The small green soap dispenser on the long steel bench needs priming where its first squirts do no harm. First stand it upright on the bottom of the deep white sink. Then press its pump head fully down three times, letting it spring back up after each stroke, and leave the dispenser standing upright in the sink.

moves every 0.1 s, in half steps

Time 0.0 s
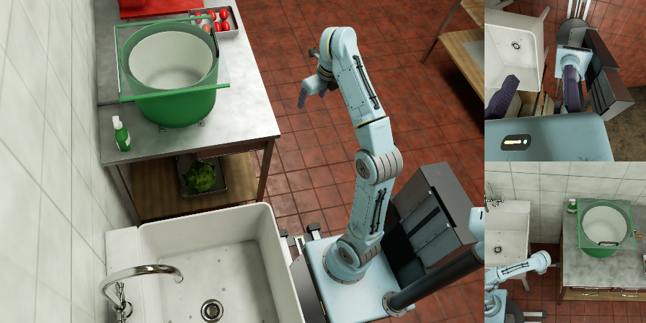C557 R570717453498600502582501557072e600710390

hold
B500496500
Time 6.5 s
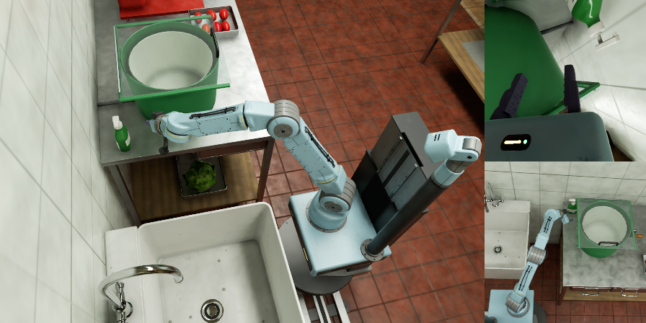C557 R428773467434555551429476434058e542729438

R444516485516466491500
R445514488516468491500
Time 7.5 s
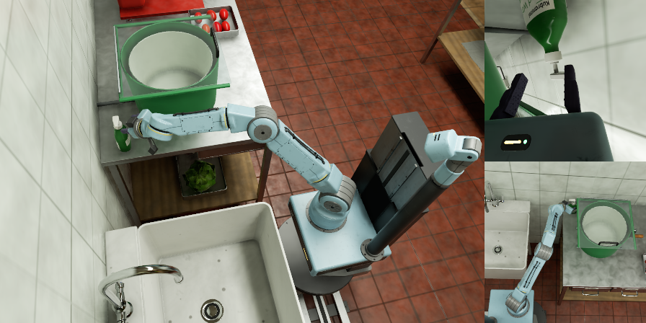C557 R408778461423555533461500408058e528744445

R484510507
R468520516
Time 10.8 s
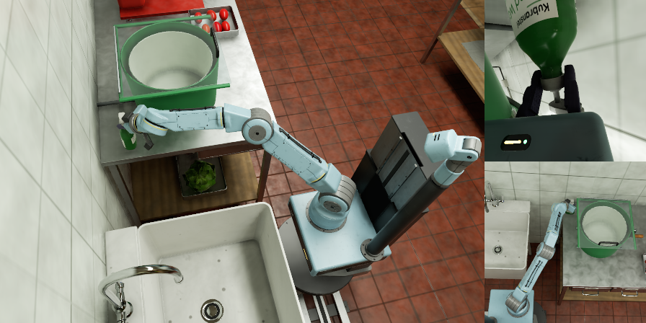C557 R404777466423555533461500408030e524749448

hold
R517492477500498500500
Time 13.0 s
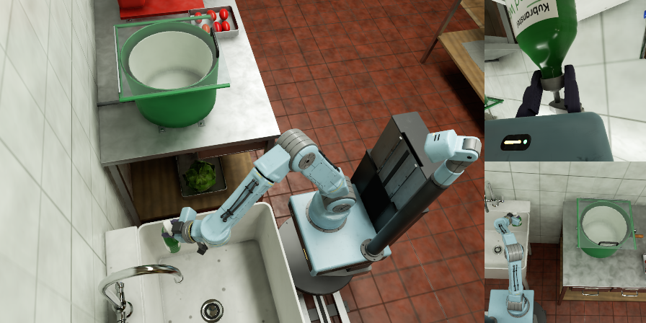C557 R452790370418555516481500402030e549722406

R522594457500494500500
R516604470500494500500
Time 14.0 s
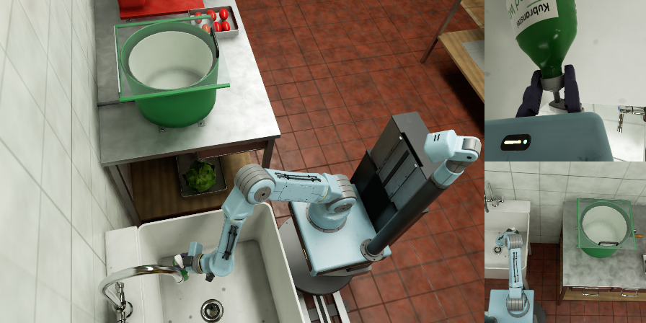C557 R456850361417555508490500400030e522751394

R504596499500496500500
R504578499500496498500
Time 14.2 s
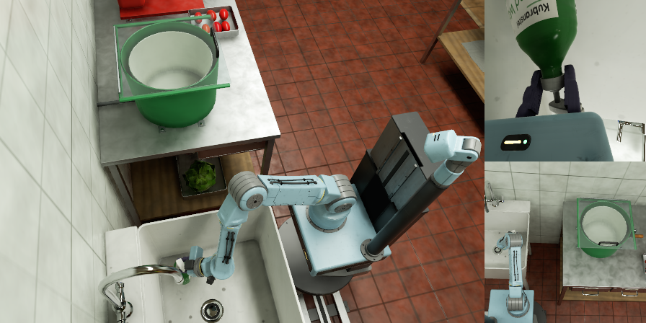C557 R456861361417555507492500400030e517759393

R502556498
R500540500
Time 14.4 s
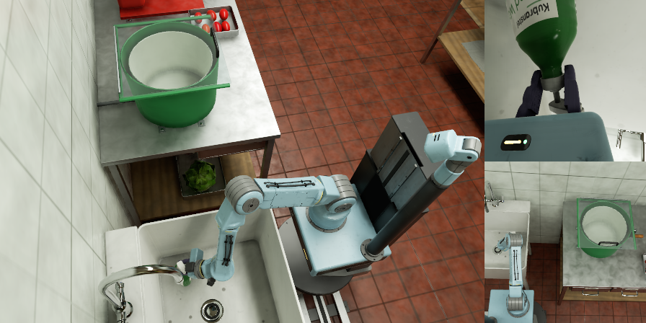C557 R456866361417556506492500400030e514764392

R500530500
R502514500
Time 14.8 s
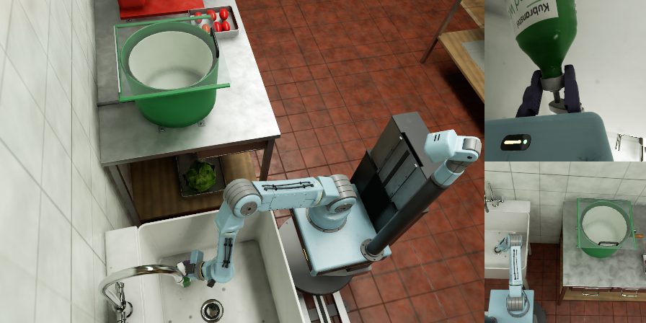C557 R456868361417555507492500400030e513767391

hold
R500504502
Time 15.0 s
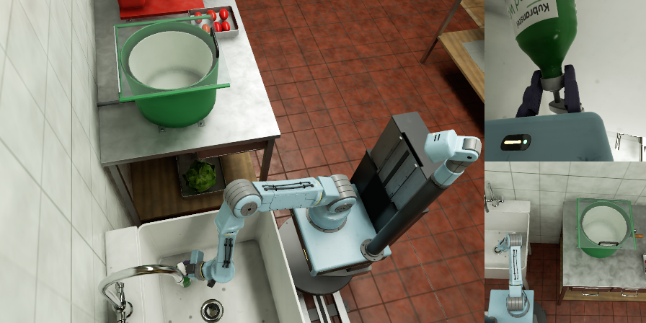C557 R456868361416555507492500400030e513767390

R500506502500500498517
hold
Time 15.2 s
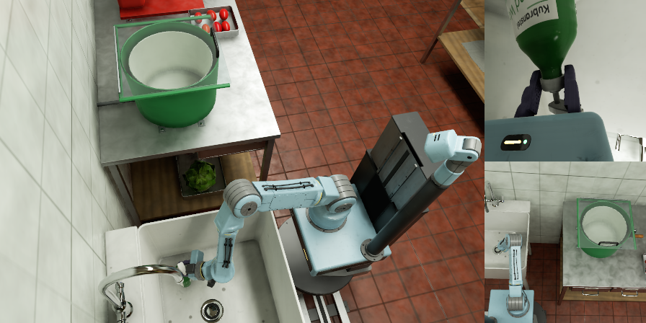C557 R456869361417555507492501400035e513767390

hold
hold
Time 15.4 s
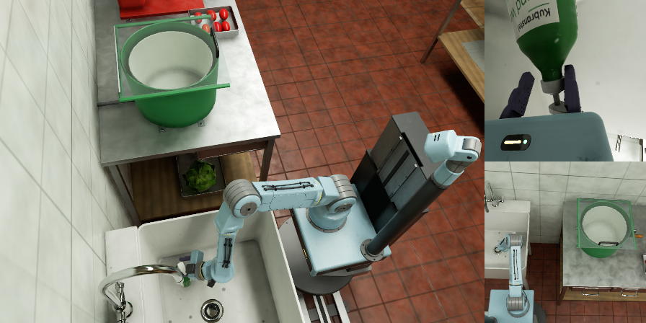C557 R456869361417555507492500400047e513768390

R502496498
R522486490
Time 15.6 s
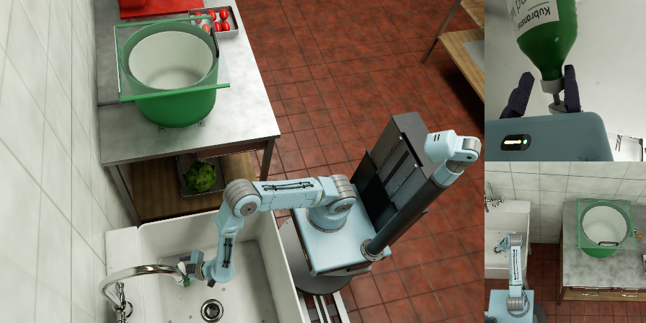C557 R457868361417555507492500400047e513768390

R544474482
R560466485
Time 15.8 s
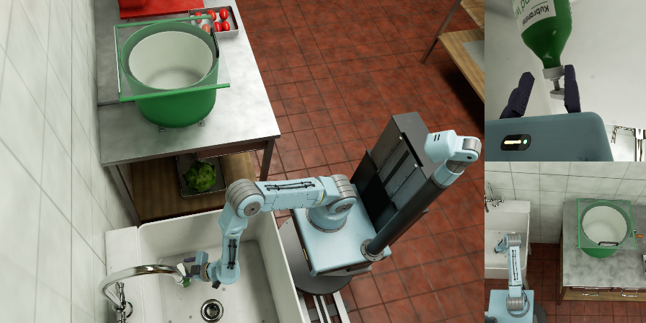C557 R463865358417555507492500400047e515765389

R562462493
R540452504
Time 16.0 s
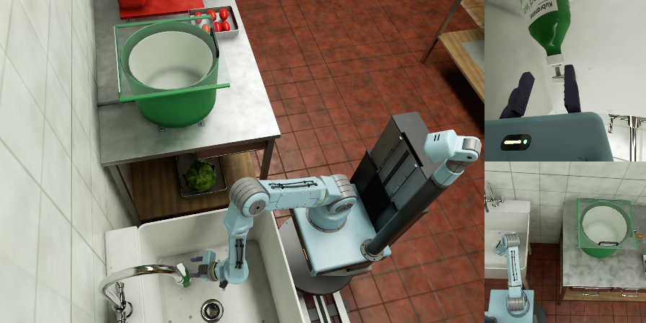C557 R469861358417555506493500400047e518760388

R510444514e527448517
R479446523e521454528
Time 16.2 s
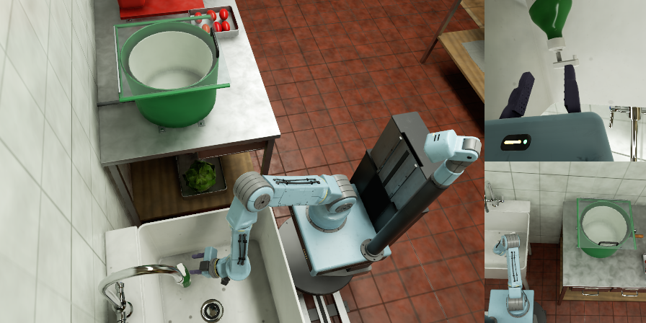C557 R469854360417555507492500400047e521754389

R463456522e512468531
R471474513
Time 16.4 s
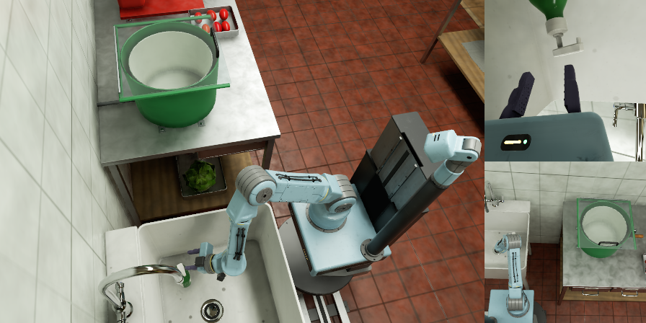C557 R465850362417555507492500400047e522750393

hold
R500500500
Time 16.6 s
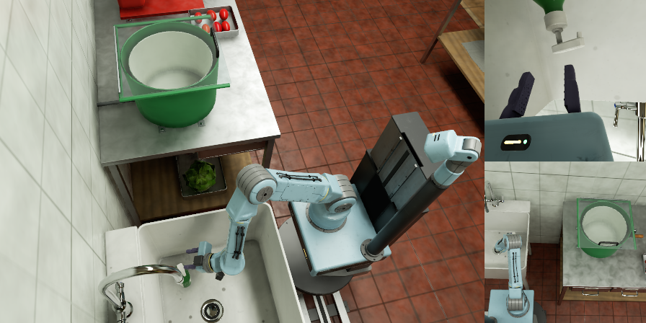C557 R464850362417555507492500400047e523750394

hold
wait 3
R500502500
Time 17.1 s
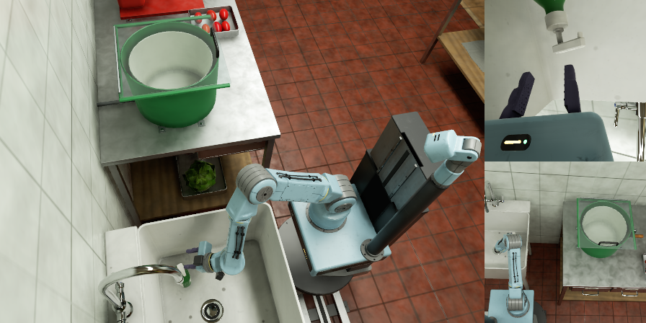C557 R464850362417555507492500400047e523750394

hold
hold
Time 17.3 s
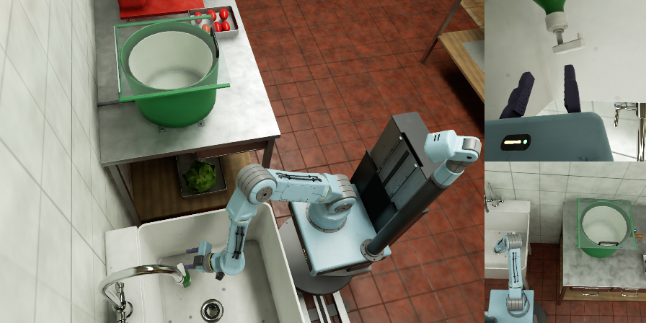C557 R464850362417555507492500400047e523750394

hold
R489504502500500500460
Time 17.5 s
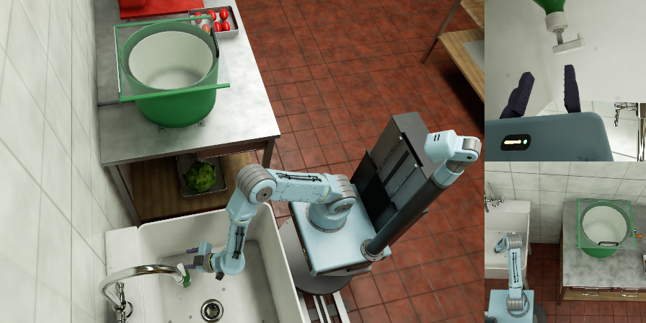C557 R464850362417555507492500400047e523750394

R479508504500500500460
R475508505500500500460
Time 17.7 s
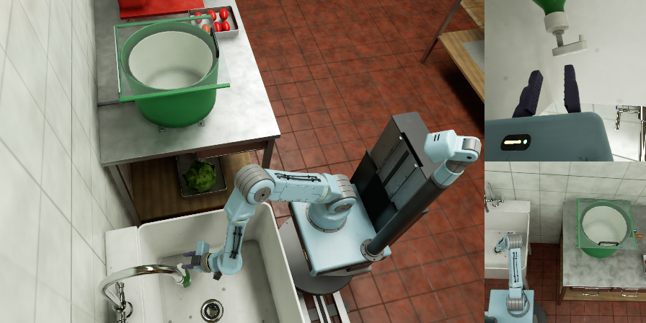C557 R461851363417555507492500400027e521751394

R479506504500500500466
R483510503
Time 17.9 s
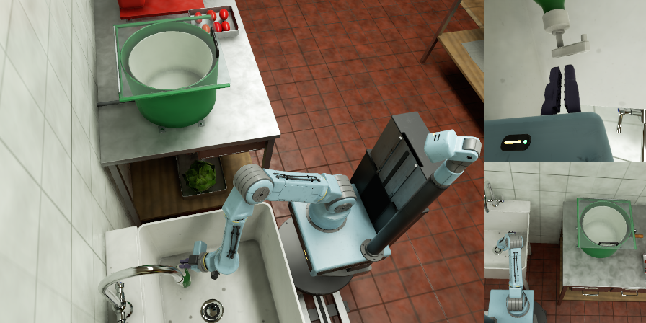C557 R459852363417555507492500400000e521752395

R489516502
R496524501
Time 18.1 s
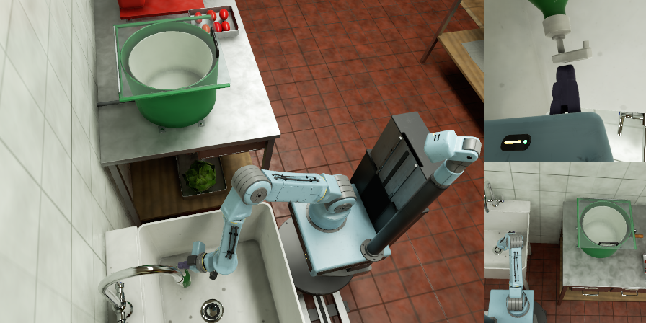C557 R458854364417555507492500400000e519754395

R498530500
R500534500
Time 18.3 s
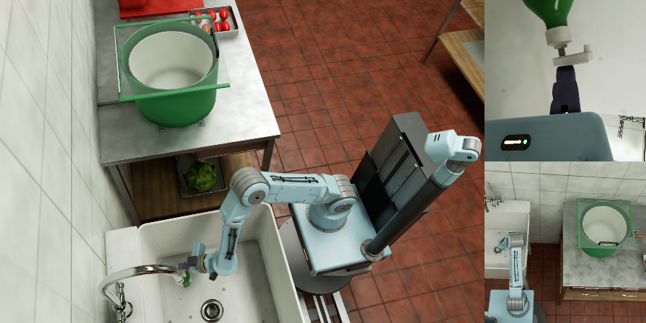C557 R458857364417555507492500400000e518756394

R500534500
R500528500
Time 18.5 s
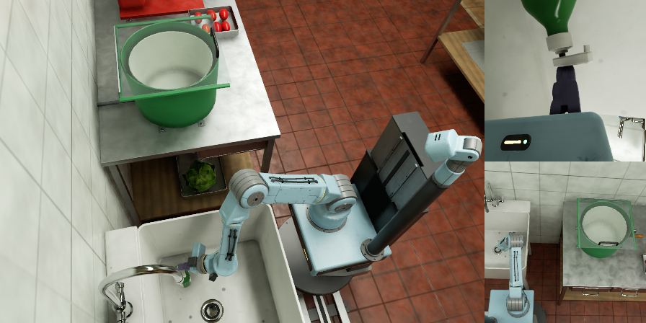C557 R458857364416554507492500400000e517758394

hold
hold
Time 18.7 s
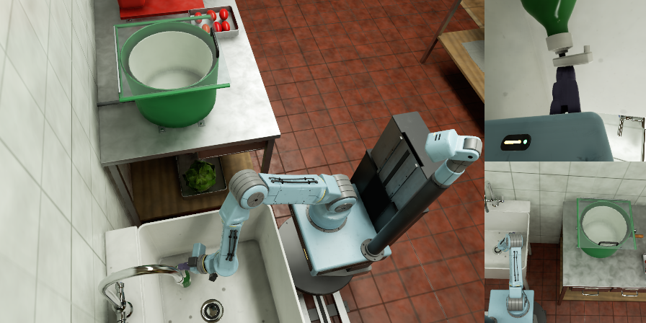C557 R458857364415553507492500400000e517758393

R500510500
R500494500
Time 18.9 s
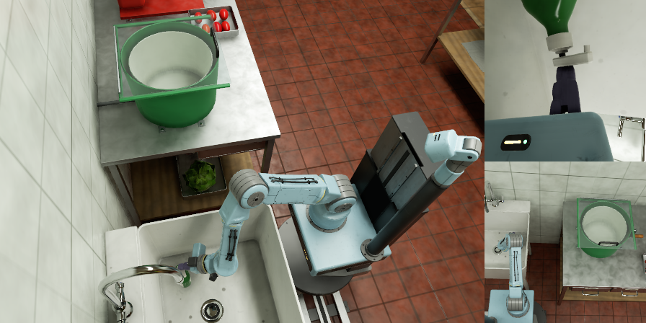C557 R458857364416554507492500400000e517758394

R500480500
R500474500
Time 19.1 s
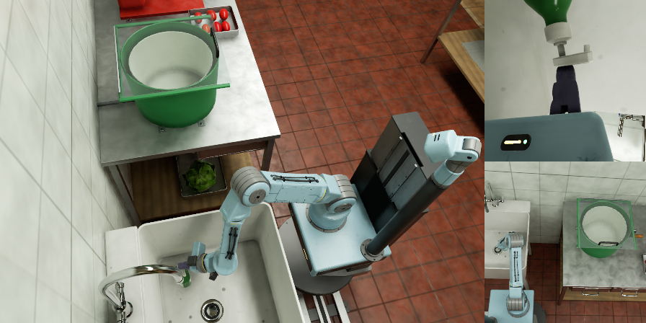C557 R458854364417555507492500400000e518756395

R500482500
R500494500
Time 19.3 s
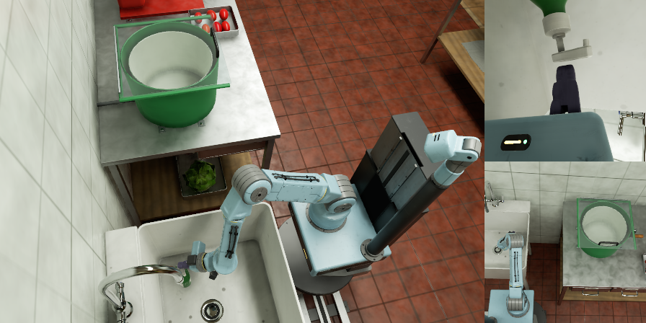C557 R458853364417555507492500400000e519754395

R500516500
R500532500
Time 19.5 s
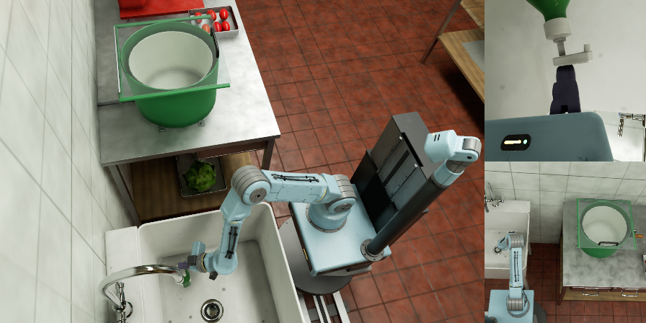C557 R458855364417555507492500400000e519755395

R500536500
R500534500
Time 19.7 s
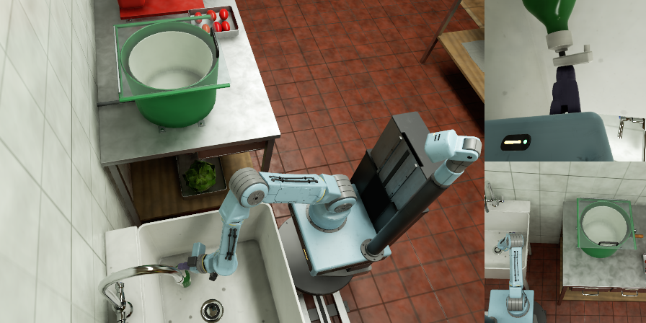C557 R458857364416555507492500400000e517757394

R500528500
R502522500
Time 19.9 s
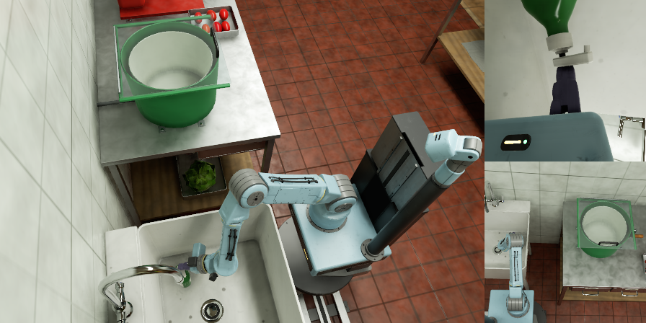C557 R458857364416553507492500400000e517758394

R500510500
R500494500
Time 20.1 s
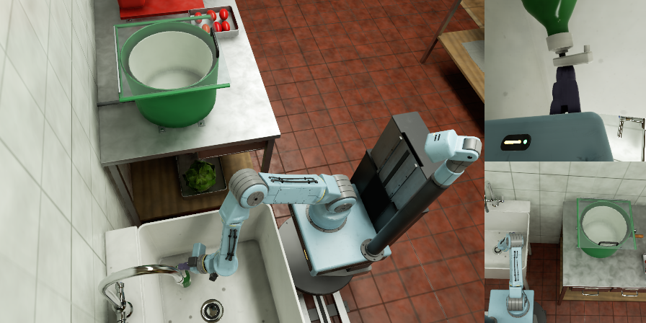C557 R458857364416554507492500400000e517758394

R500480500
R500474500
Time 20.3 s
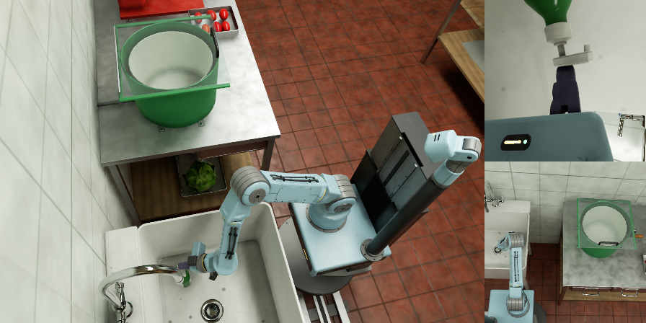C557 R458854364417555507492500400000e518756395

R500482500e510482500
R500494500e503494494
